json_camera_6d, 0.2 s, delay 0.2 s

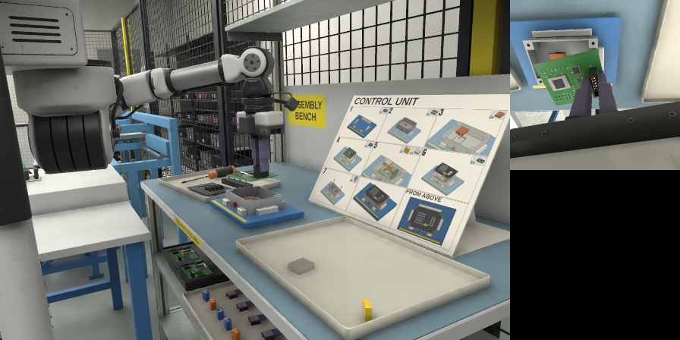R 14 -9 894, 5 98 20, 61 13 -78, 11. Base. Camera 1145, -5 -98 -20
{"arm": {"position": [0.014, -0.009, 0.894], "rotation": [0.791, -0.160, 0.590, 0.609, 0.129, -0.782], "gripper": 0.011}, "base": [0.000, 0.000, 0.000]}

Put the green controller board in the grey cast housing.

{"arm": {"position": [0.008, 0.015, 0.924], "rotation": [0.900, -0.129, 0.416, 0.432, 0.159, -0.888], "gripper": 0.000}, "base": [0.000, 0.000, 0.000]}
